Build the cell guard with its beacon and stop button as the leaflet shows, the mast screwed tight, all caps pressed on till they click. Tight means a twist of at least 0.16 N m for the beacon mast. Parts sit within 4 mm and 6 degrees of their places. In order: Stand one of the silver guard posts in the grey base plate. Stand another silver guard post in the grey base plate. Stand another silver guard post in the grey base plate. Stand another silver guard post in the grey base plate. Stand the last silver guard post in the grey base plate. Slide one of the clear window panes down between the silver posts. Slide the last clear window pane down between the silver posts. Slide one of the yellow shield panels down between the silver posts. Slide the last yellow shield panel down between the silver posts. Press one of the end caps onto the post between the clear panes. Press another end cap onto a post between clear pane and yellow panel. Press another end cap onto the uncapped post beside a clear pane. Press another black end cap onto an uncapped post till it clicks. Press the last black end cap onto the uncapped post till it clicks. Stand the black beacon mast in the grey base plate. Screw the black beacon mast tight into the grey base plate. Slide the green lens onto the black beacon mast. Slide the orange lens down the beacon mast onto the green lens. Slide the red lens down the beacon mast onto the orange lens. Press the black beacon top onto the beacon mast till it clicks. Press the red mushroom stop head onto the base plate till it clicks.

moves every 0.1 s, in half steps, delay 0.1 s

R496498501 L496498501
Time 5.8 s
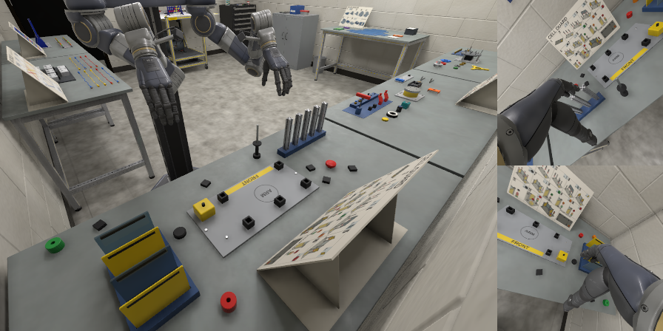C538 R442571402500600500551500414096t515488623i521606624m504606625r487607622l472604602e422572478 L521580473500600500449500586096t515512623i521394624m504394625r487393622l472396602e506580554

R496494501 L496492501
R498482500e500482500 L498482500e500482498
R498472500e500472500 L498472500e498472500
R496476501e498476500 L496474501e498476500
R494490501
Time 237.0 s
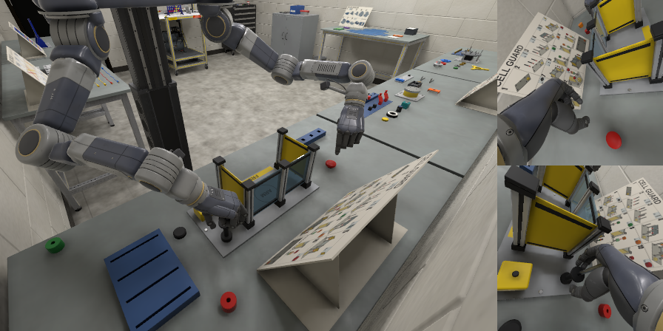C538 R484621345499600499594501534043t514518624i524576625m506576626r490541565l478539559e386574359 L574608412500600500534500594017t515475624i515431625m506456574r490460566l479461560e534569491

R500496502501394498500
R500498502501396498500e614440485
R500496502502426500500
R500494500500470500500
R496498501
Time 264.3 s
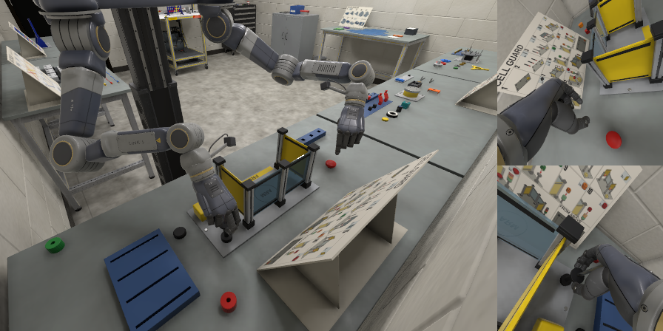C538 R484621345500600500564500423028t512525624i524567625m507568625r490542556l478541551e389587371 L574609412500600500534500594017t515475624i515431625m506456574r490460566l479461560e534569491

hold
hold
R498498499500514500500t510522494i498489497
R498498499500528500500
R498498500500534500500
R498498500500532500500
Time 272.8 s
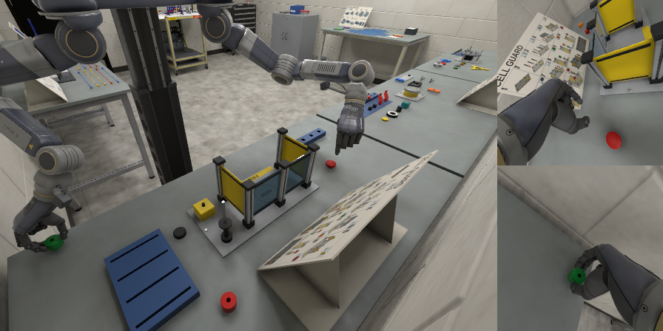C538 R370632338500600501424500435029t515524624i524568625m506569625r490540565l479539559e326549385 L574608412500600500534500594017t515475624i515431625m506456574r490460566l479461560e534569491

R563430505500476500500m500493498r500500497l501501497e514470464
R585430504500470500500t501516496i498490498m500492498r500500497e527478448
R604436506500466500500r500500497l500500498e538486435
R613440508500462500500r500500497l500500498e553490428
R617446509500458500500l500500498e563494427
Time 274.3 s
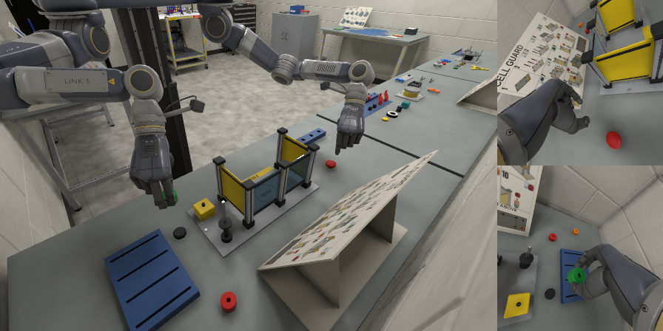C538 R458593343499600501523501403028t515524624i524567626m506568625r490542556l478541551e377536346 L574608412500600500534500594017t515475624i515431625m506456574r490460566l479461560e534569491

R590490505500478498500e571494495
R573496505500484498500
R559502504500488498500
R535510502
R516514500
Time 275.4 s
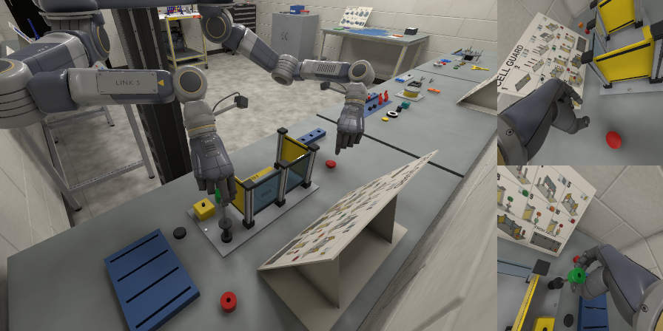C538 R485594344500600500542500409028t515524624i524567626m506568625r490543556l478541551e398536345 L574608412500600500534500594017t515475624i515431625m506456574r490460566l479461560e534569491

hold
R497502503
R497504505500498500500
R498508507
R497510505
R497510503
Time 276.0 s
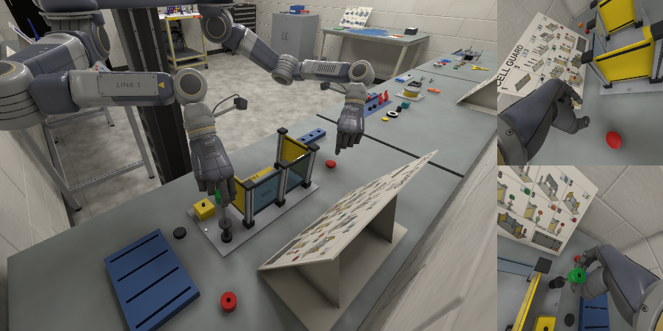C538 R484596345500600500543501410028t515524624i524567626m506568625r490543556l478541551e398537345 L574608412500600500534500594017t515475624i515431625m506456574r490460566l479461560e534569491

R498510500500500498500
R498510500
R498510500
R498508500
hold
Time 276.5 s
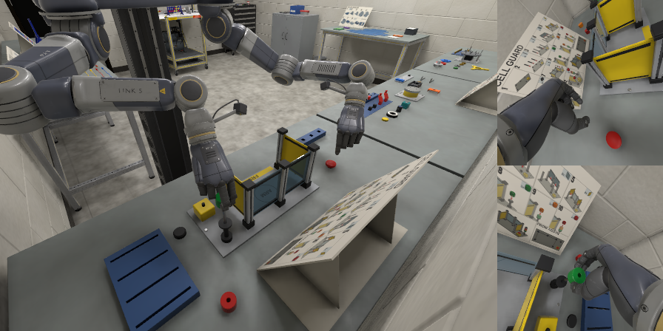C538 R484599345500600500543500410028t515524624i524567626m506568625r490543556l478541551e397539345 L574608412500600500534500594017t515475624i515431625m506456574r490460566l479461560e534569491

hold
hold
R496498501
R496500501
R498516500e504502501
R498532500
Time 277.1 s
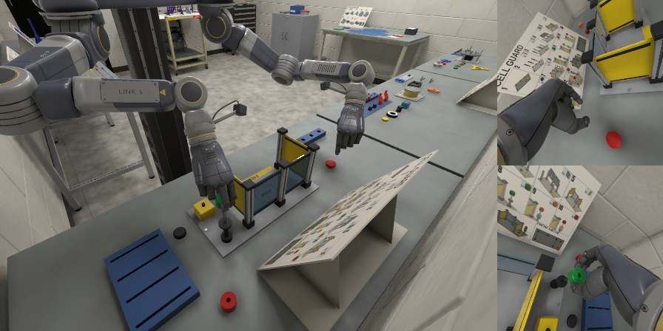C538 R484599345500600500543500410028t515524624i524567626m506568625r490543556l478541551e397539345 L574608412500600500534500594017t515475624i515431625m506456574r490460566l479461560e534569491

R498546500
R496554501
R497550503
R498542500e505518505
R498530500e507508502
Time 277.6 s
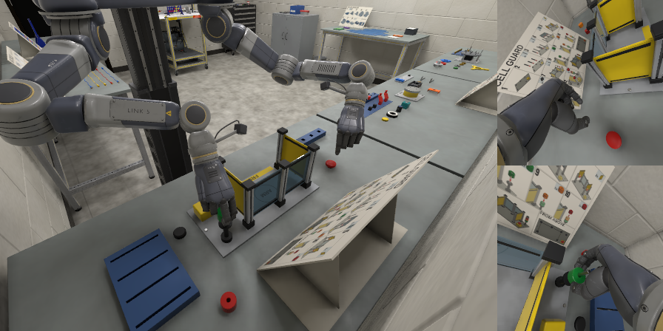C538 R484613345500600500543500410028t515524624i524567626m506568625r490543556l478541551e398546346 L574608412500600500534500594017t515475624i515431625m506456574r490460566l479461560e534569491

R496520501
R497510503
hold
R498500500
hold
Rt501512497i499493498m500494498
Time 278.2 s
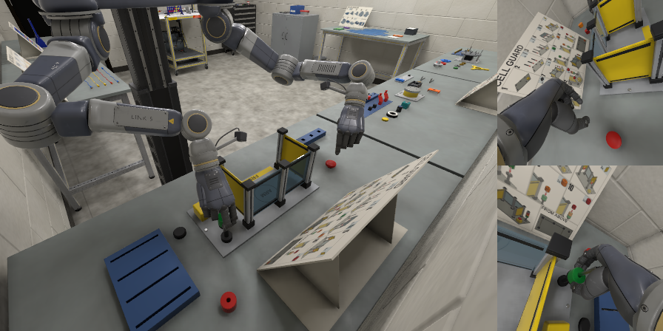C538 R484617345500600500543500410028t515524624i524567626m506568625r490543556l478541551e398547347 L574608412500600500534500594017t515475624i515431625m506456574r490460566l479461560e534569491

R498500500t500504499i500498499m500498499
Rt500499500i500501500m500501500
Rt500498500i500502500m500502500
R496496501t500497500i500503500m500503500
R496476501t500496500i500504500m500504500
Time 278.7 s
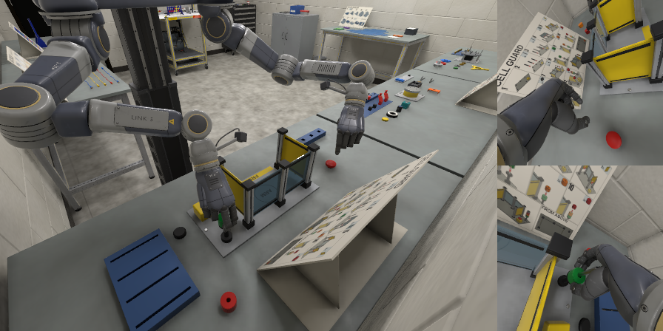C538 R484617345500600500543500410032t515522624i524568626m506569625r490543556l478541551e398548347 L574608412500600500534500594017t515475624i515431625m506456574r490460566l479461560e534569491

R498450500t500494500i499509500m500507500r500500503l500500503
R498424500t500496500i499507500r500499504l500499503e498462492
R497408497r500498507l501498506e500450492
R494408468498500500500l500499503e486450491
R490420434496500499500r500501503l500500503e476456493
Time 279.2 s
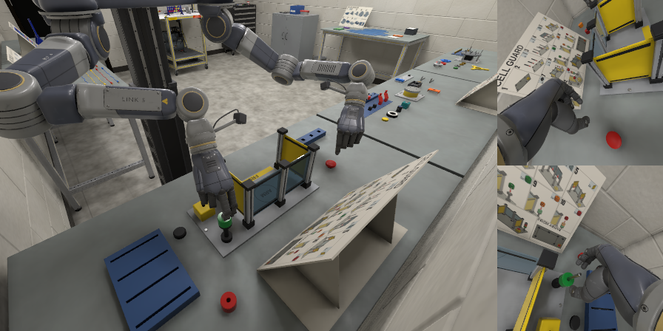C538 R484601345500600500543500410046t515517624i523577626m506577625r490541561l478540555e397540345 L574608412500600500534500594017t515475624i515431625m506456574r490460566l479461560e534569491

R487450402493500496500r500500502l500500502e464476496
R483478385493500496500r500500502e463494499
R480500375490500494500e471506501
R482512375488500495500r500499501l500500501e478512501
R483522379488500495500r500499501e490520502
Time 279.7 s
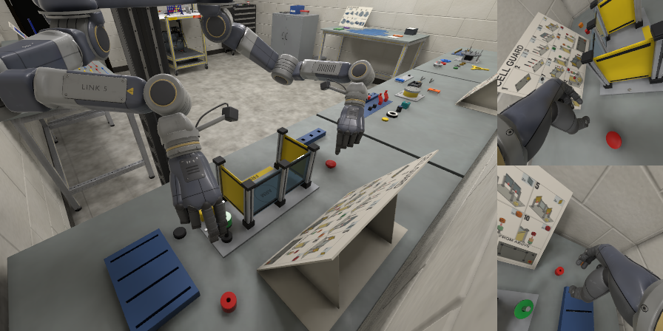C538 R481590318503600494543493410046t515516624i523578626m506577625r490541565l478540558e388534344 L574608412500600500534500594017t515475624i515431625m506456574r490460566l479461560e534568491

R484530381488500493500e499528502
R482540383486500493500l501499501e507530502
R483550387486500495500e521532503
R485560397488500495500
R489570410488500495500
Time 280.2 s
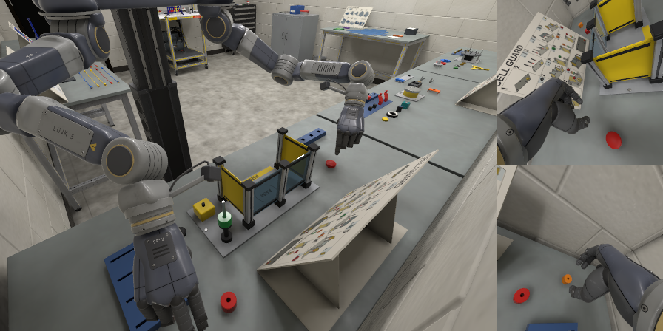C538 R477599284508598483542482411046t515516624i523578626m506577625r490540566l479539560e389540345 L574608412500600500534500594017t515475624i515431625m506456574r490460566l479461560e534569491

R490578434490500494500
R494578458493500496500
R495570481493500498500
R497562497e532530515
R499546504496500499500e527518510
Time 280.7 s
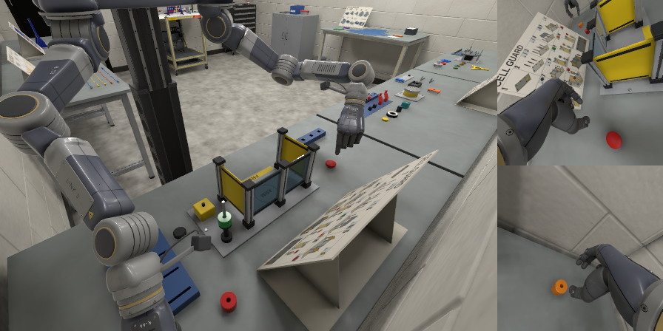C538 R475619267511597477542474413046t515516624i523578626m506577625r490540566l479539560e398553348 L574608412500600500534500594017t515475624i515431625m506456574r490460566l479461560e534569491

R501530504498500499500e521518511
R499516504e514512507
hold
R499500502
hold
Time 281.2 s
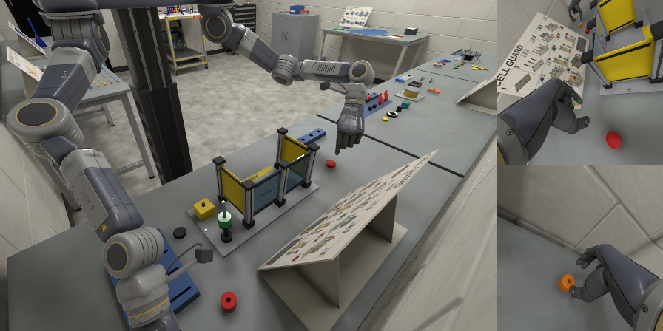C538 R475627267512596475542473413046t515516624i523578626m506577625r490540566l479539560e402556350 L574608412500600500534500594017t515475624i515431625m506456574r490460566l479461560e534569491

hold
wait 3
R497498505
hold
hold
hold
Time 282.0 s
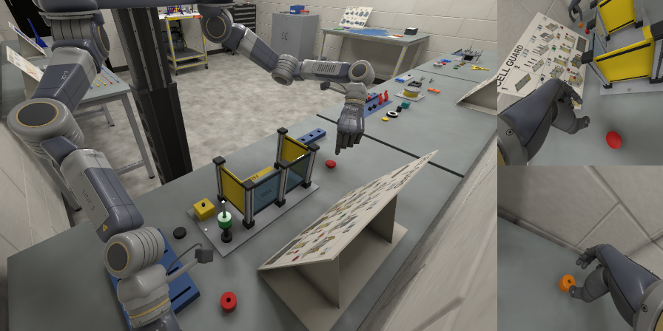C538 R475627267512596475542473413046t515516624i523578626m506577625r490540566l479539560e402556350 L574608412500600500534500594017t515475624i515431625m506456574r490460566l479461560e534569491

R498518507t500501500i500499500
R498536509
R498540507
R497532505
R497518505
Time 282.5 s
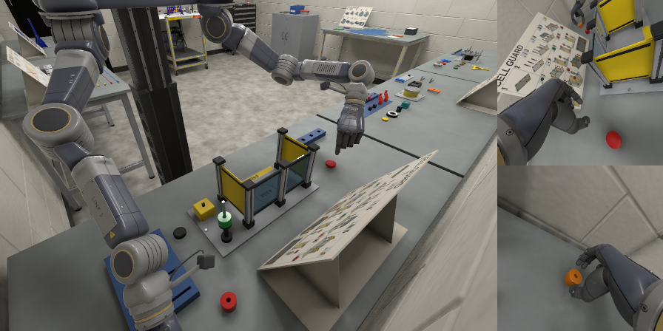C538 R475634268511596475542473413045t515517624i523577626m506577625r490540566l479539560e405559352 L574608412500600500534500594017t515475624i515431625m506456574r490460566l479461560e534569491

R499504502
hold
hold
Rt500504500i500495500m500496500
R499500504i500494500m500495500
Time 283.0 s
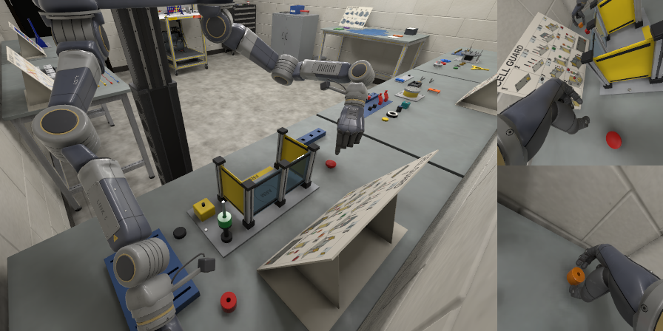C538 R475636268512596475542473413045t515517624i523577626m506577625r490540566l479539560e407561353 L574608412500600500534500594017t515475624i515431625m506456574r490460566l479461560e534569491

Rt500504500i500494500m500495500
Rt500504500i500494500m500495500
Ri500494500m500495500
Rt500500501i500498499m500495500
Rt500501500i500497499m500499500
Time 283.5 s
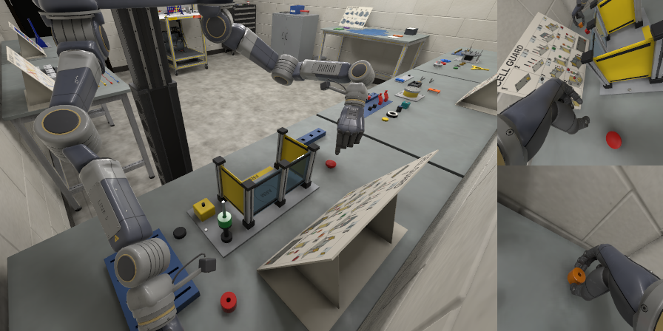C538 R475636268512596475542473413032t515521624i524568626m506569625r490540566l479539560e408561353 L574608412500600500534500594017t515475624i515431625m506456574r490460566l479461560e534569491

R497496503t501508499i500495499m500498499r500500499l500500499
R497482503t501515497i499492499m500496498r500500497l500500497
R498464507t502519495i499491497m500493497l501500497
R498446519r500500497
R499432531t502518496i499489498m500492498r500500497l501501497e447466478
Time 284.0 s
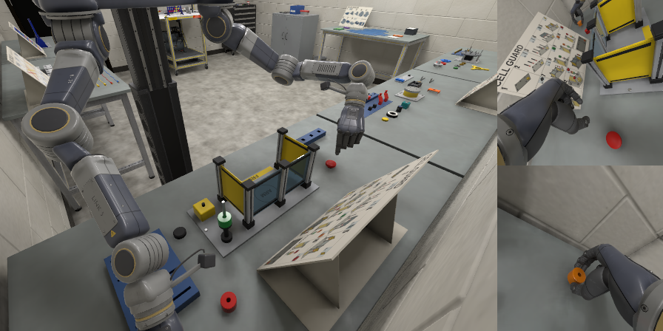C538 R475631268511596475542473413029t515523624i524567625m506568625r490540563l479539557e404559352 L574609412500600500534500594017t515475624i515431625m506456574r490460566l479461560e534569491

R502422553i498489498r500500497e442464481
R506418575r500500497l500500498e441468485
R510422592r500500497l500500498e451474491
R510430602e462478495
R512436608502500500500e474480496
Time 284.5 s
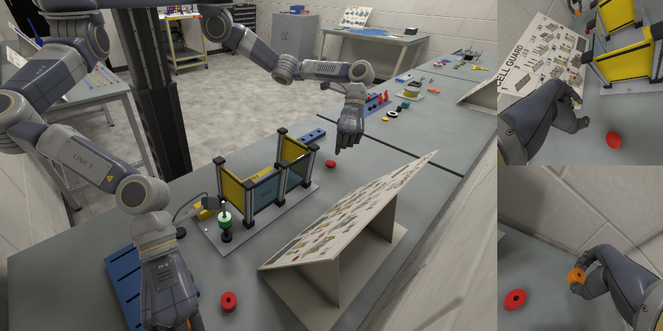C538 R477610287512596475541472413029t515523625i524567626m506567625r491540559l479540553e388551347 L574608412500600500534500594017t515475624i515431625m506456574r490460566l479461560e534569491

R511442613t502519495r500501498l500501498e489486496
R511448617e499486496
R514454618e511486495
R514462618r499501499l500501499e524492496
R513468614e534498498
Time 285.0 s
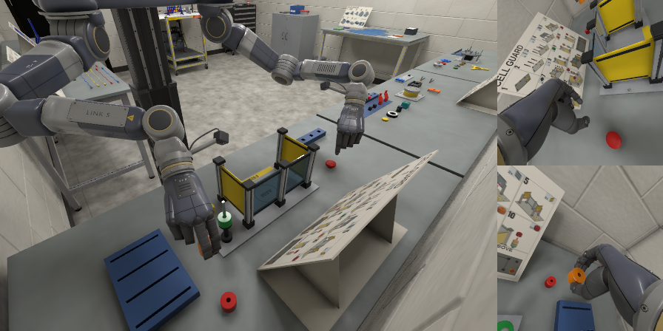C538 R481596317513596475541472413029t515523624i524567626m506567625r491541557l479541551e383547346 L574608412500600500534500594017t515475624i515431625m506456574r490460566l479461560e534569491

R512476602e539502499
R509484590r500502500e541502500
R508494574e539502501
R506502560
R503510540
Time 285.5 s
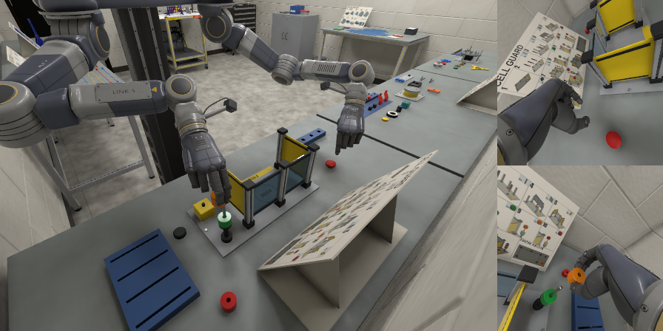C538 R483591341512596475541472413029t515523624i524567626m506567625r490543556l478541551e392547346 L574609412500600500534500594017t515475624i515431625m506456574r490460566l479461560e534569491

R501514520
R498510509
R497504503
R498502500
hold
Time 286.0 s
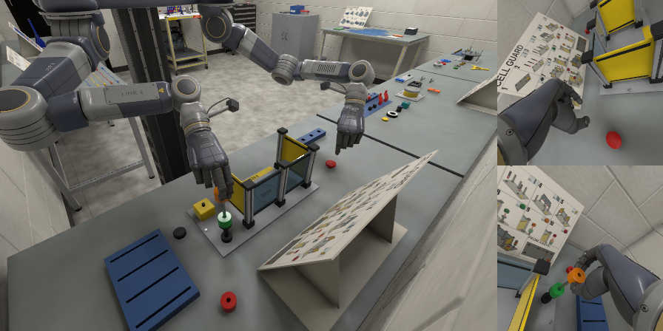C538 R484594346512596475541473413029t515523624i524567626m506567625r490543556l478541551e396549347 L574608412500600500534500594017t515475624i515431625m506456574r490460566l479461560e534569491

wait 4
R498498499
R497500497
hold
hold
R497498503
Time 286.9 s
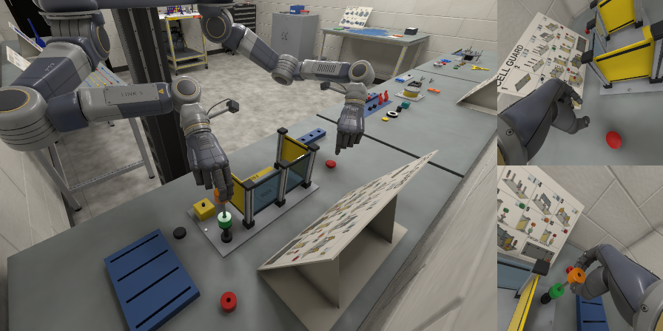C538 R484594345512596475541473413029t515523624i524567626m506567625r490543556l478541551e395549347 L574608412500600500534500594017t515475624i515431625m506456574r490460566l479461560e534569491

hold
R498504500502500500500
R500508500506500501500
R500510500
R498510500
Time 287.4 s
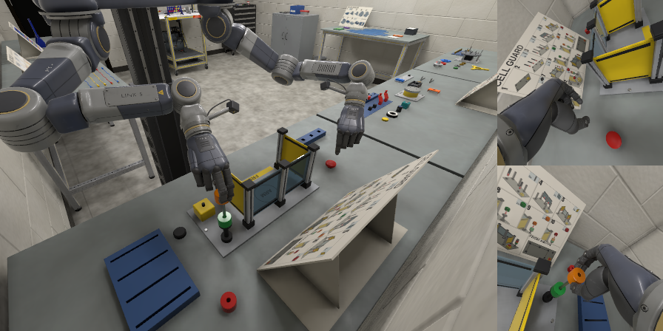C538 R484595345512597478541475412029t515523624i524567626m506567625r490543556l478541551e395550347 L574608412500600500534500594017t515475624i515431625m506456574r490460566l479461560e534569491

R499510502
R498510500
R498510500
R498508500
R498504500
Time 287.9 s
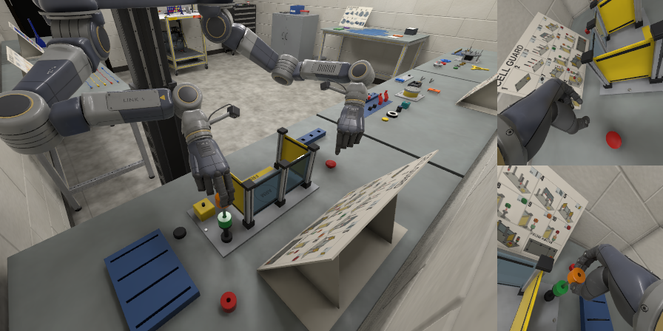C538 R484598345512597478541475412029t515523624i524567626m506567625r490543556l478541551e395551348 L574608412500600500534500594017t515475624i515431625m506456574r490460566l479461560e534569491

hold
hold
R496516501e502502501
R496534501e501510504
R498542500e504518507
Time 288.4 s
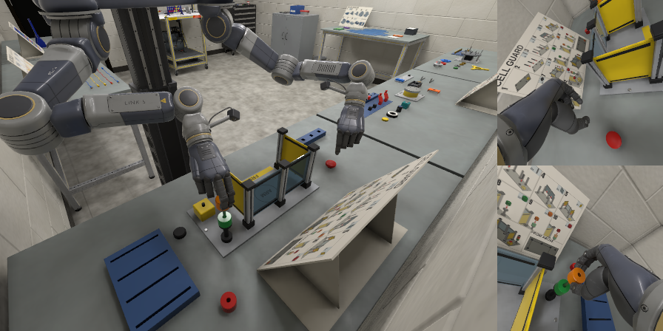C538 R484601345512597478541475412029t515523624i524567626m506567625r490543556l478541551e395552348 L574608412500600500534500594017t515475624i515431625m506456574r490460566l479461560e534569491

R498540500e504520507
R499534502e503516505
R498522500
R496512501
hold
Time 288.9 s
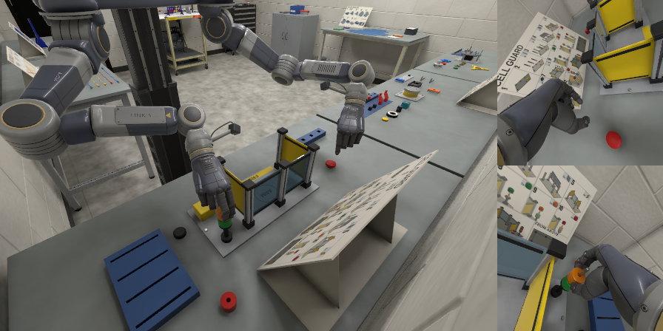C538 R484610345512597478541475412029t515523624i524567626m506567625r490543556l478541551e395556349 L574608412500600500534500594017t515475624i515431625m506456574r490460566l479461560e534569491

R498498500
hold
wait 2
R498500500t501510498i499495499m500497499
Rt500499500i500499500m500499500
Rt500499500i500501500m500501500
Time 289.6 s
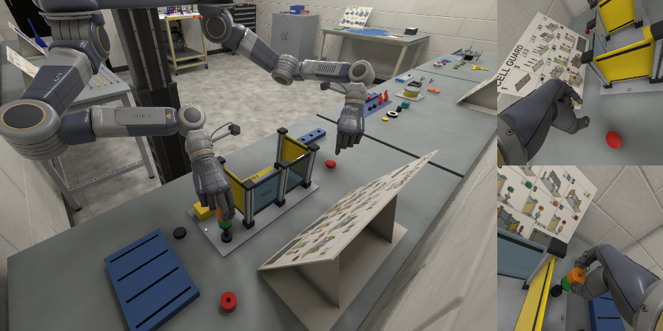C538 R484611345512597478541475412029t515523624i524567626m506567625r490543556l478541551e395557349 L574608412500600500534500594017t515475624i515431625m506456574r490460566l479461560e534569491

R498498500t500498500i500503500m500503500
R498480500t500497500i500504500m500504500
R496456501t500493500i500510500m500508500r500499502l500499501
R496432501t500495500i500508500r500498504l500498505e504468491
R499420494t500498500i500505499r500499503l500499504e503458487
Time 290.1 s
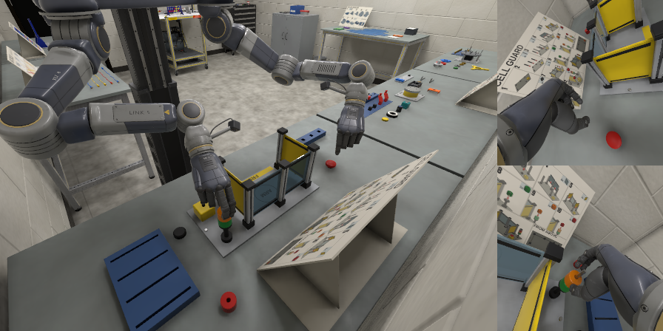C538 R484606345512597478541475412040t515518625i524573626m506573625r490543557l478541551e395555349 L574609412500600500534500594017t515475624i515431625m506456574r490460566l479461560e534569491

R503426462505500503500r500499506l500499503e495456487
R507444424510500506500t500501500r500499505l501499504e485462489
R509478399512500505500i500499500r500499505l501499504e484476494
R508514389512500505500i500499500r500500502l501500503e493492498
R509542391512500505500r500500501e509508502
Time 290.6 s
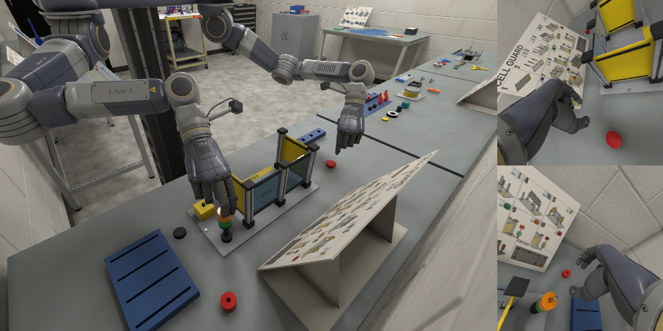C538 R486591331508598484542482411046t515516625i524578625m506577625r490540565l479539558e393545346 L574608412500600500534500594017t515475624i515431625m506456574r490460566l479461560e534569491

R509560401512500505500l500500501e520518506
R506576422512500505500e527524508
R504584441509500504500e529526510
R503582462507500504500
R499578480507500502500
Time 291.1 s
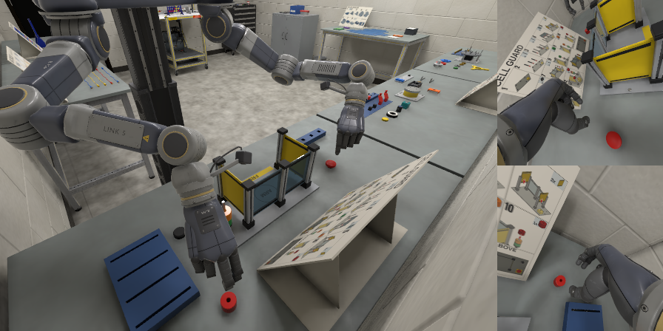C538 R488608307502600496543495410046t515516625i524577625m506577625r490540566l479539559e397549347 L574609412500600500534500594017t515475624i515431625m506456574r490460566l479461560e534569491

R498568492504500501500
R498554499502500501500
R499538502
R499526502
R498514500
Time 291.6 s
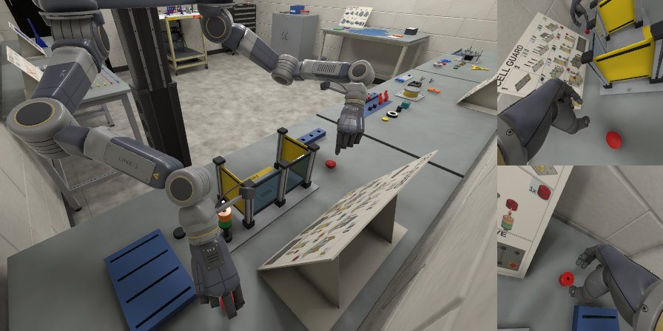C538 R488625304500600500543500410046t515516625i524577625m506577625r490540566l479539559e402556350 L574608412500600500534500594017t515475624i515431625m506456574r490460566l479461560e534569491

hold
hold
hold
hold
R499520502t500501500e511504504
R499540504e516512508
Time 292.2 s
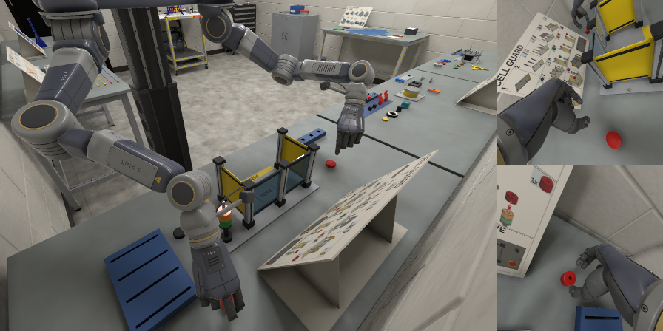C538 R489627304500600500543500410046t515516625i524577625m506577625r490540566l479539559e403557351 L574608412500600500534500594017t515475624i515431625m506456574r490460566l479461560e534569491

R499544504
R498534500
R496520501
hold
hold
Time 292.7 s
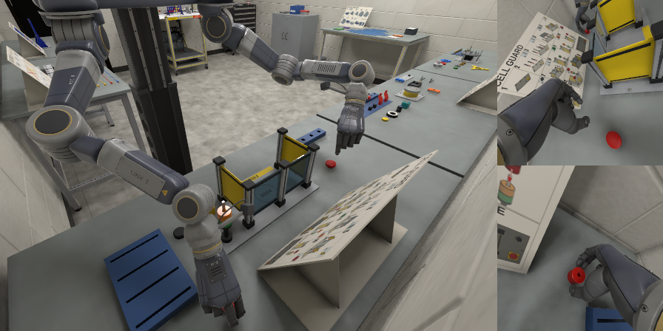C538 R489636304500600500543500410045t515517625i524577625m506577625r490540566l479539559e405561353 L574608412500600500534500594017t515475624i515431625m506456574r490460566l479461560e534569491

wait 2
Lt500504501i500495501m500500504
Lt500515502i502484502m499496521
Lt500527501i505472501m498475543
Lt500530498i505472498m499448543
Lt500522496i506481496m501445526
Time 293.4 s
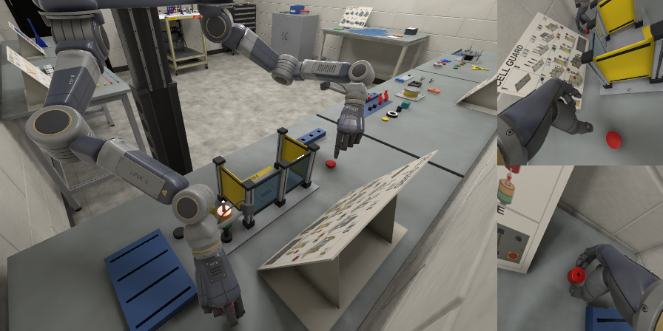C538 R489636304500600500543500410045t515517625i524577625m506577625r490540566l479539559e405561353 L574608412500600500534500594056t515496626i519407627m504443610r490460566l479461560e534569491

Lt500511497m502466506
Lm501484500
hold
hold
hold
hold
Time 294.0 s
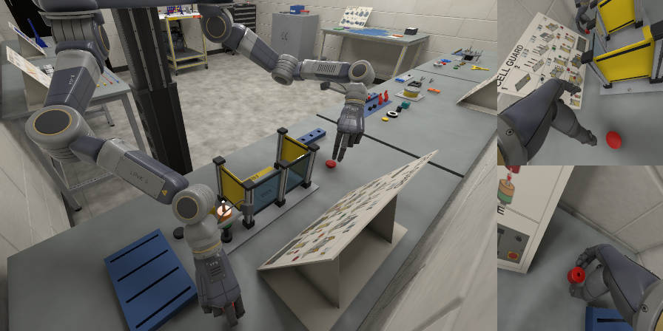C538 R489636304500600500543500410045t515517625i524577625m506577625r490540566l479539559e405561353 L574608412500600500534500594096t515512623i523398626m506394625r490460566l479461560e534569491

R499500502t500504500i500496500m500496500 L501486514t500491502i501502500m500504500
Rt500505500i500495500m500495500 L505480530t500483502i501509500m500512500
R498500500t500505500i500495500m500495500 L511504547t500485501m500512500
Rt500505500i500496500m500495500 L514536558t500490500i500505499m500512500
Rt500504500i500496500m500495500 L515556552t500491499i500507499m500512500
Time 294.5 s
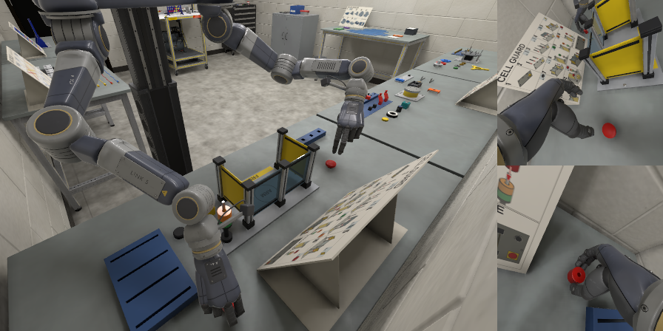C538 R489636304500600500543500410035t515522625i524572625m506572625r490540566l479539559e405561353 L576609420500600500534500594075t515496625i524408626m506406625r490460566l479461560e534569494

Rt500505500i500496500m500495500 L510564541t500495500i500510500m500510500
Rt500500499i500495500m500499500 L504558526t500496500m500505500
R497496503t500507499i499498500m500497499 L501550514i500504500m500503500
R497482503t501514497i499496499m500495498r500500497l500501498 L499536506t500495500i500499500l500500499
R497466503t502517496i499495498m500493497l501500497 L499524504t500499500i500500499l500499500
